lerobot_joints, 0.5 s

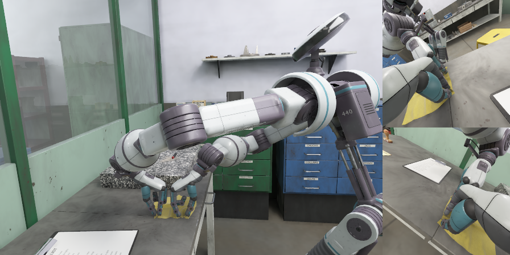R joints 80 -22 -95 88 -148 66 -119, 317 564 860, -14 13 -98, 56 83 3, 4, tips 21 41 152, 24 77 155, 9 54 93. L joints 51 89 -52 89 119 -96 -129, 386 643 865, -13 -1 -99, 59 81 -9, 0, tips 23 -46 154, 26 -65 155, 9 -56 79. Torso joints 472. Camera -533 1104 1401, 80 -56 -19, -58 -81 -4
{"right_j1.pos": 80.2, "right_j2.pos": -22.1, "right_j3.pos": -94.7, "right_j4.pos": 87.8, "right_j5.pos": -148.0, "right_j6.pos": 66.3, "right_j7.pos": -119.1, "right_grip.pos": 4, "right_thumb_x.pos": 21.4, "right_thumb_y.pos": 40.8, "right_thumb_z.pos": 152.4, "right_index_x.pos": 23.5, "right_index_y.pos": 76.7, "right_index_z.pos": 154.8, "right_middle_x.pos": 8.6, "right_middle_y.pos": 54.4, "right_middle_z.pos": 92.6, "left_j1.pos": 51.2, "left_j2.pos": 89.0, "left_j3.pos": -51.8, "left_j4.pos": 89.1, "left_j5.pos": 119.3, "left_j6.pos": -96.5, "left_j7.pos": -129.4, "left_grip.pos": 0, "left_thumb_x.pos": 22.6, "left_thumb_y.pos": -46.3, "left_thumb_z.pos": 153.6, "left_index_x.pos": 26.2, "left_index_y.pos": -65.1, "left_index_z.pos": 155.4, "left_middle_x.pos": 8.7, "left_middle_y.pos": -55.8, "left_middle_z.pos": 78.8, "t1.pos": 472.4}

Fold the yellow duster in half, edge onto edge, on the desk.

{"right_j1.pos": 79.9, "right_j2.pos": -22.0, "right_j3.pos": -95.0, "right_j4.pos": 87.4, "right_j5.pos": -148.4, "right_j6.pos": 65.7, "right_j7.pos": -119.0, "right_grip.pos": 0, "right_thumb_x.pos": 21.1, "right_thumb_y.pos": 46.2, "right_thumb_z.pos": 153.0, "right_index_x.pos": 24.5, "right_index_y.pos": 69.2, "right_index_z.pos": 154.9, "right_middle_x.pos": 8.6, "right_middle_y.pos": 54.4, "right_middle_z.pos": 92.7, "left_j1.pos": 51.5, "left_j2.pos": 86.7, "left_j3.pos": -51.4, "left_j4.pos": 85.2, "left_j5.pos": 122.1, "left_j6.pos": -101.7, "left_j7.pos": -130.2, "left_grip.pos": 0, "left_thumb_x.pos": 22.4, "left_thumb_y.pos": -59.3, "left_thumb_z.pos": 149.6, "left_index_x.pos": 27.8, "left_index_y.pos": -50.7, "left_index_z.pos": 150.2, "left_middle_x.pos": 8.7, "left_middle_y.pos": -56.0, "left_middle_z.pos": 78.9, "t1.pos": 472.1}
